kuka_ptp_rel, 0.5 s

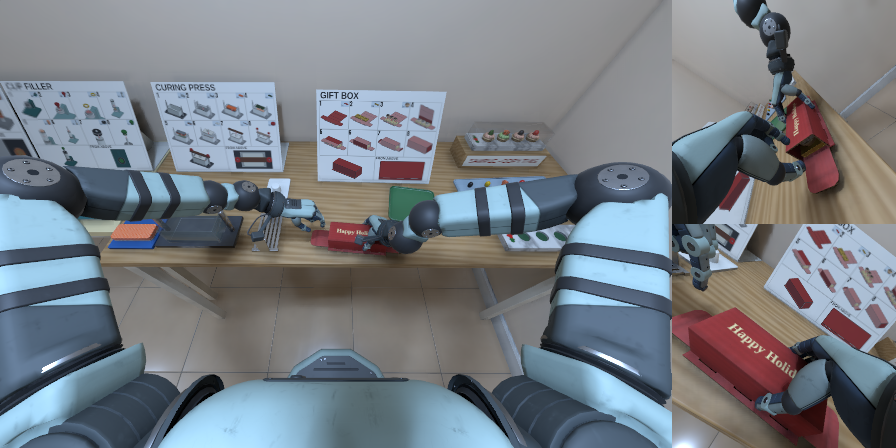R joints 110 33 53 123 41 36 -2, 479 -86 45, 2 30 -95, 100 -7 0, 59, tips 13 4 105, 17 77 107, 3 75 105, -11 75 103. L joints 117 34 31 102 -15 -24 -89, 485 60 91, 4 -33 -94, -13 93 -33, 17, tips 13 -19 104, 13 -60 105, 5 -36 62, -9 -33 56. Torso joints 683. Base. Head 0 54. Camera 128 1 606, 58 0 -82, 0 -100 0

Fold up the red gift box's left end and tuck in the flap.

R: PTP_REL {A1 0.98, A2 6.97, A3 -2.33, A4 -0.53, A5 -5.94, A6 -4.01, A7 -11.17}
R: GRIP(44.8)
L: PTP_REL {A1 -5.48, A2 -2.58, A3 1.38, A4 -8.13, A5 -4.33, A6 -9.87, A7 -3.06}
L: GRIP(17.1)
L: SET_thumb({thumb_x -1.5, thumb_y 7.7, thumb_z 2.2})
L: SET_index({index_x -1.4, index_y -7.9, index_z 2.2})
L: SET_middle({middle_x 0.0, middle_y -1.0, middle_z 1.0})
